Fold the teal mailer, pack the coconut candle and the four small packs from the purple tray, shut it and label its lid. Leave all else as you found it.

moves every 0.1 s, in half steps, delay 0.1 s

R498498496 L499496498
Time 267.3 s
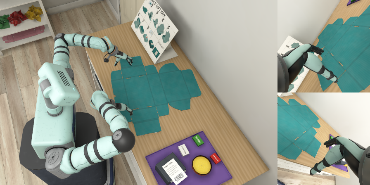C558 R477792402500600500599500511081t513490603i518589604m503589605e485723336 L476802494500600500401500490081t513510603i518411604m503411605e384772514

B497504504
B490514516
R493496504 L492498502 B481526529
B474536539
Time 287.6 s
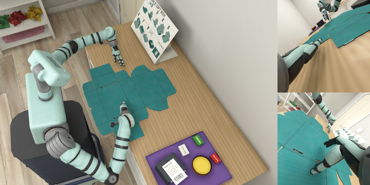C558 R471828425497597525488475596081t513490603i518589604m503590605e464822328 L461845534498594466444528578025t547413563i522380581m504371586e390806531

R378494539503494501500e489532555
R381494539501496502500e489530564
R386498539501496502500e483530569
R416514529501496502500e472532547
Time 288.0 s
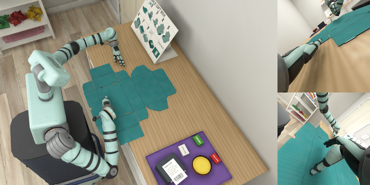C558 R445827435496597525485474596081t513489603i518589604m503590605e461829342 L461845533498594466444528578025t547413563i522380581m504371586e390806531

R459536512
R487542500
R496532496
R498522496
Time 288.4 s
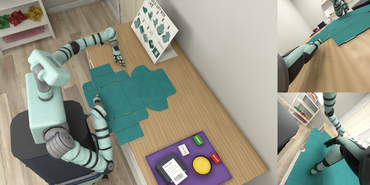C558 R437835438495597526484474595081t513489603i518589604m503590605e454834342 L462845533498594466444528578025t547413563i522380581m504371586e390806531

R499520498
R501516497
hold
hold
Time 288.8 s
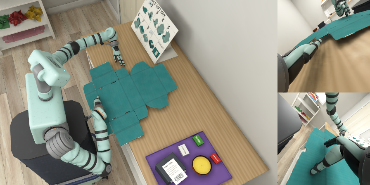C558 R437839438495597525484474595081t513490603i518589604m503590605e452836340 L462845533498594466444528578025t547413563i522380581m504371586e390806531

hold
hold
Rt500499500 L512492479488498526500
L525486456474496551500e586486479
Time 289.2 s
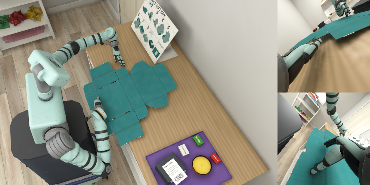C558 R437839438496597525484474595081t513490603i518589604m503590605e452836340 L462845532491592462442526577025t547413563i522380581m504371586e393805530

L536484442468498556500e608490461
L538486434468502552500e610490452
L538490429479502535500
L537494430492502515500
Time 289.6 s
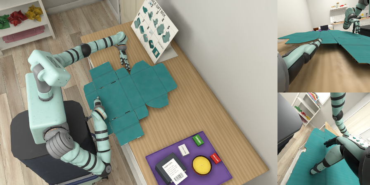C558 R437839438495597525484474595081t513490603i518589604m503590605e452836340 L470842517460573444433519572025t547413563i522380581m504371586e413804522

L532494430498502505500
R496492497t499502501i500497501m500497500 L529496434e512526476
R501472493t499504501i500495501m500495500 L517498458501498497500e508522480
R509450491499500498500t500507501i500493501m500493500 L506498486e501508493
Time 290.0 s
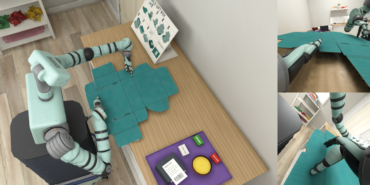C558 R437836437495597525484474595081t513490604i518587605m503587605e454835341 L476842505458572444433518573025t547413563i522380581m504371586e415809518

R530454503493508486500t500511501i500490500m500489500 L499496498502500495500i501500500e502500499
R555470517485518474500t500511501i500488500m500488500 L497498499502500495500
R574480528481526467500i500488500m500488500e547456559 Li501500501
R585490536478530462500t500506499i500488500m500488500e538460566
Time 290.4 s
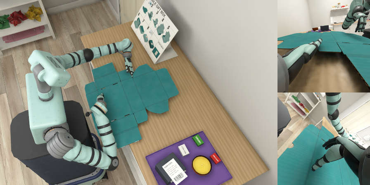C558 R449829440514598515492486599059t513503606i518573605m503575605e465826350 L476843505460573445434519573025t547413563i522380581m504371586e414809518

R586498537478530457500t500503498i500488500m500488500
R577506533479528459500t500506499i500488500m500488500
R548524521487518475500t500510500i500488500m500488500 Li500501501
R519540506t500512500i500488500m500488500 Li500501501
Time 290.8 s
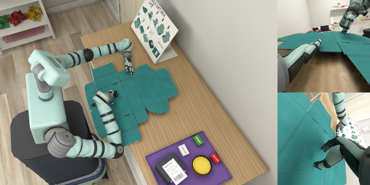C558 R466832446539592496510500600039t513509605i518559605m503560605e469820361 L476843505460573445434519573025t547413563i522380583m504371586e414809518

R503538496t500511500i500494500m500490500
R497528495t500511500i500494500m500495500
R497522495t500511500m500497500 Li503499498
R500518496t500501499i501496499 Li504498497m500500499
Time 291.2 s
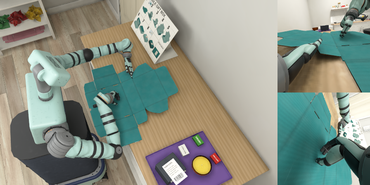C558 R466836447541591497510499599018t513522605i516554606m503552605e467822359 L476843505460573445434518573023t547413563i519383585m504372587e414809518

Rt500504498i501492498m500497499
Rt501507497i501490497m500496498 Li505496495m500499498
Rt501510498i501490498 Li505495494
Rt501507499m500497499 Li506495494
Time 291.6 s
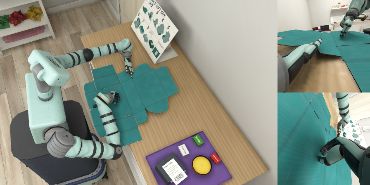C558 R467836447541591498510498599009t513529602i516552605m503548604e467822359 L476843505460573445434518573023t547413563i521382584m504372586e414809518

hold
Li505495494m500499499
Rt500501500 Li505495494
Lm500500501
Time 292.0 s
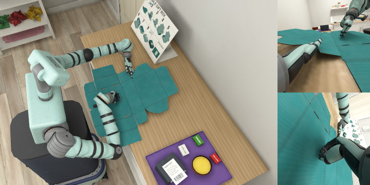C558 R467836447541591498510498599004t514532602i516551605m503546604e467822359 L476843505460573445434518573024t547413563i522381583m504371585e414809518

R500520491 L504496500507502483500
R500522491 L509502504516506465500i504495493m500501501
Rt500501500 L510502502518508464500
L511500495514508470500
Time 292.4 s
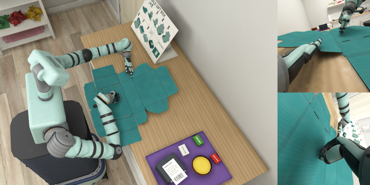C558 R467836447541591498510498599002t514532602i516549604m503546604e467822359 L478845506472585455440522577025t547413563i524380581m504372586e411811518

L513498485507504483500i503496495
L511496477
L510494475498500501500i502496496
Rt500501499 L510494475496500502500i501496495
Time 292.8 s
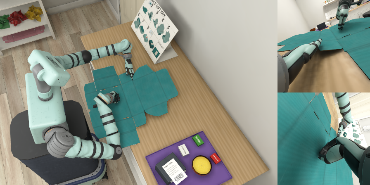C558 R467837447541591497510499599000t513532602i517542602m503546604e467822359 L480845503477588458443523579025t547413563i524379581m503372586e411813517

L508494480
L503494487498502501500
Li502495493
hold
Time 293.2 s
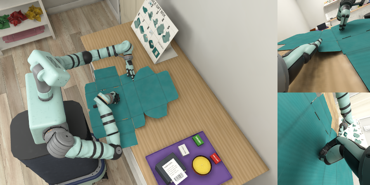C558 R467837447541591496510500599000t512531602i517540601m503546604e467822359 L481845501476587457443523579025t547413563i522379582m503372586e412813516

Rt501504500 L498494496
Rt502508498i500501501m500499500 L493494517i503496494
L484494544i503496494
L479494560i502496494
